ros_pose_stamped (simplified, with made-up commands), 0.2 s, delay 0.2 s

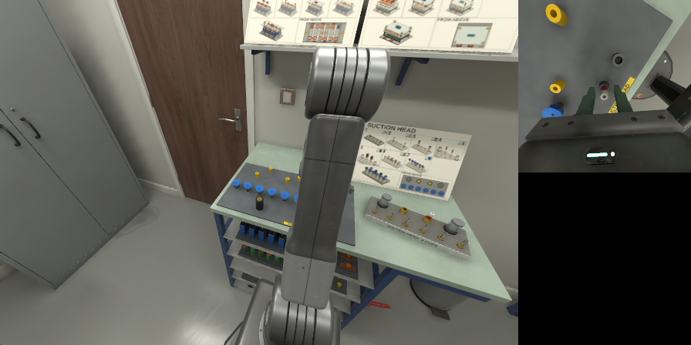R 441 -13 924, 0 0 -100, -87 -50 1, 35. Base. Camera -88 31 1533, 73 28 -63, 36 -93 0
pose: {position: {x: 0.4409, y: -0.0128, z: 0.9244}, orientation: {x: 0.866, y: -0.499, z: -0.001, w: 0.003}}
gripper: {position: 0.0345}
base: {forward: 0.0000, left: 0.0000, turn_left: 0.000}

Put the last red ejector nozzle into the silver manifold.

pose: {position: {x: 0.4407, y: -0.0133, z: 0.9239}, orientation: {x: 0.866, y: -0.499, z: 0.002, w: 0.000}}
gripper: {position: 0.0109}
